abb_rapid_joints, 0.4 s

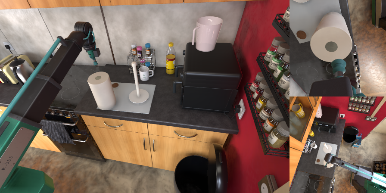R joints -80 110 148 174 0 -109 80, 180 746 1278, 0 0 -100, 0 -100 0, 40. Torso joints 703. Camera 661 49 1752, -22 69 -69, 97 22 -9
MoveAbsJ [-80.2,109.5,148.1,174.4,-0.2,-109.4,80.1], vmax, fine, tool0;
g_MoveTo 40.0;
Set_torso [703.3];

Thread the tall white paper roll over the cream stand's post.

MoveAbsJ [-81.9,108.4,136.8,162.8,0.0,-108.3,81.8], vmax, fine, tool0;
